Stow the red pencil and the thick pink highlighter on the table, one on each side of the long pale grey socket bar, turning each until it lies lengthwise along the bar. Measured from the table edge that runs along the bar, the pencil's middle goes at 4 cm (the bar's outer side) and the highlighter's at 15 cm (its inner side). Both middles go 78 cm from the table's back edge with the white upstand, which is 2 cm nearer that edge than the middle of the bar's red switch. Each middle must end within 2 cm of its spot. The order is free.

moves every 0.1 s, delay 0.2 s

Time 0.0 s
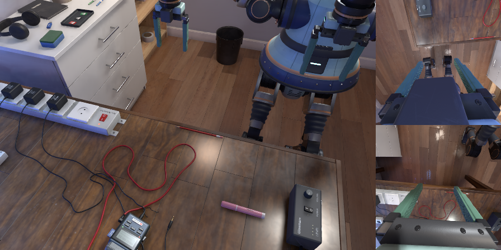C549 R487626442499600499595500470080e506575510 L582605378500600500405500530080e645576394

hold
R500501500
R499503501500499499500
R498508502499498498500
R496514503498497497500
R496520502498495495500e490524505
R498525501498493494500e488530505
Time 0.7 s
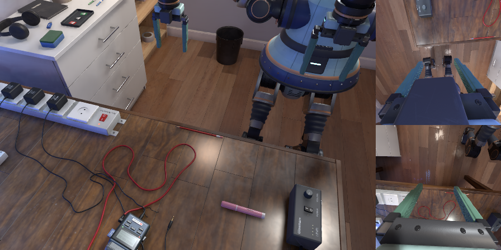C549 R486629442501600498596498472080e505579511 L582605378500600500405500530080e645576394

R500531498497490494500e487534502
R505535493497487493500e486539497
R510538486497485493500e486541491
R514539480496482493500e487541485
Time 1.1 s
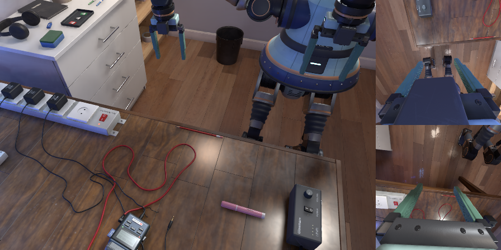C549 R486641442511599495598488485080e499594512 L582605378500600500405500530080e645576394

R520538473496478494500e488541478
R526534467496476496500e489539470
R532530462496473497500e491536464
R534524460495471500500e495527460
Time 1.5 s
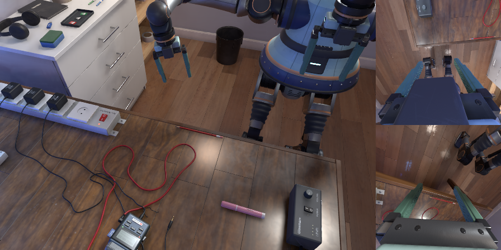C549 R495660430524597495595478521080e494612502 L582605378500600500405500530080e645576394

R536517457495470502500e497519454
R537511459496470504500e500512454
R536506460495470506500e503507453
R534502463495472507500e506502455
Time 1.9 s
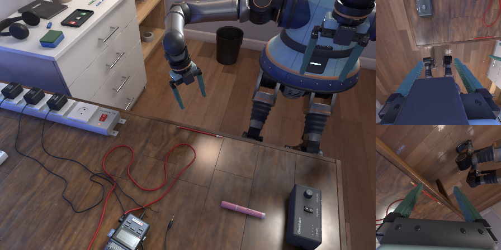C549 R509667414524597500580481557080e493621482 L582605378500600500405500530080e645576394

R529498468496475508500e508498458
R526496473497477509500e508493464
R522496478497480509500e508492470
R517495483497485507500e507493478
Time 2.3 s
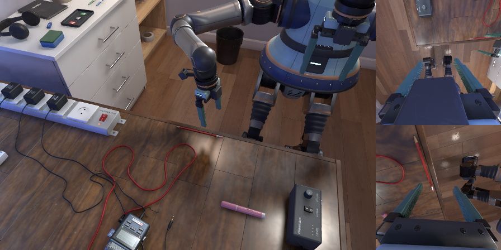C549 R524668399512599501551493586080e496621463 L582605378500600500405500530080e645576394

R512495487498489505500e506494483
R507497492499493504500e504494489
R503499496499496502500e502498495
hold
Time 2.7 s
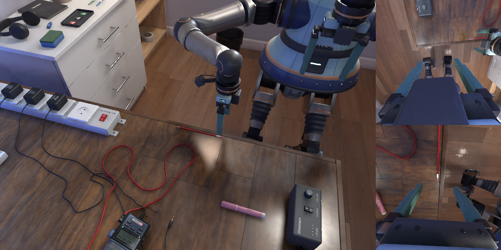C549 R530666392502600500532500595080e499618455 L582605378500600500405500530080e645576394

hold
hold
R498511501500501500460
R497521503500501500460
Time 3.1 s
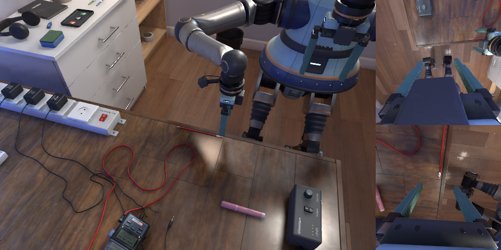C549 R531666391501600499529501596080e499618455 L582605378500600500405500530080e645576394

R496525503500500500460
R495525503500500500460
R495525503500500500500
R496522502
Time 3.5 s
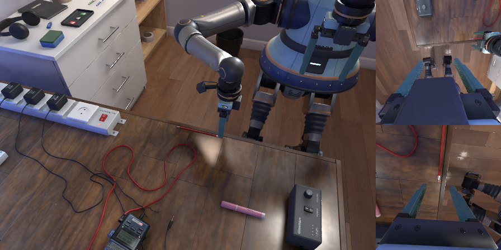C549 R529676393500600499530501595048e498622457 L582605378500600500405500530080e645576394

R497517500
R499513500
R500507500
hold
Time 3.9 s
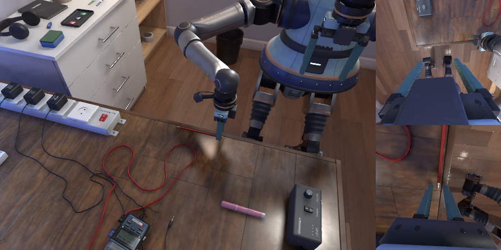C549 R528683393501600499530500595026e498625459 L582605378500600500405500530080e645576394

hold
R500500500500500500474
hold
hold
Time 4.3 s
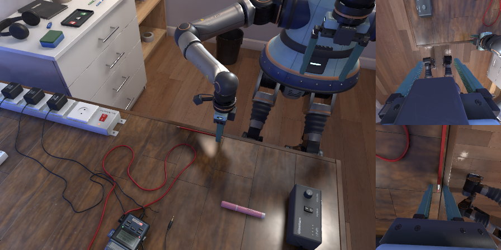C549 R528684393501600499530501595023e498625459 L582605378500600500405500530080e645576394

hold
hold
hold
R500498500
R499490500
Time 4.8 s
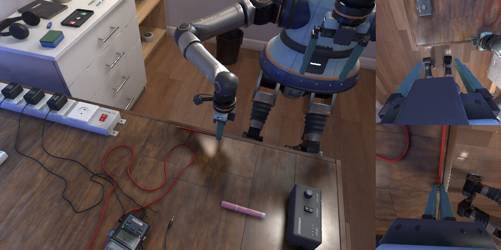C549 R528684393501600499530501595007e498625459 L582605378500600500405500530080e645576394

R498480501
R494472502
R491471503
R494482503
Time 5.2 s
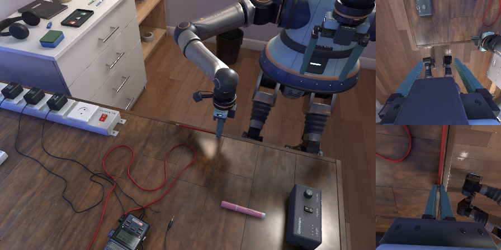C549 R527678393501600499530501595007e498622459 L582605378500600500405500530080e645576394

R498495501
hold
hold
R479498506
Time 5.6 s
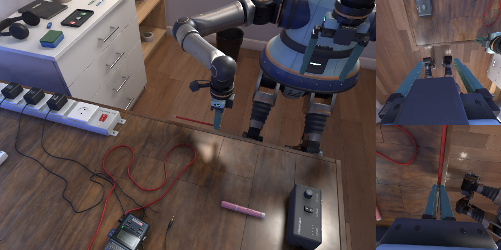C549 R525672394501600499530500595007e497621460 L582605378500600500405500530080e645576394

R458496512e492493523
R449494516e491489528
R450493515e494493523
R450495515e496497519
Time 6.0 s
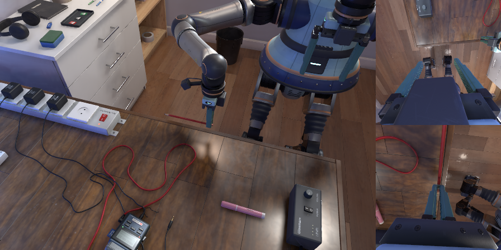C549 R510670398501600499530500595007e494618468 L582605378500600500405500530080e645576394

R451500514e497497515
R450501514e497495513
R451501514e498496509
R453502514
